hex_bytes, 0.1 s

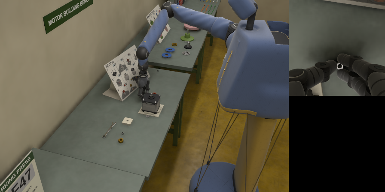R -13 1296 1898, -1 100 0, 44 0 90, 0, tips 0 -11 177, 15 10 178, -15 11 178. Base. Camera 1319, 0 56 83, 100 0 0

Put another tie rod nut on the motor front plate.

7F07FB7B48017FF7C7FFF800800800800800800800800800800800800
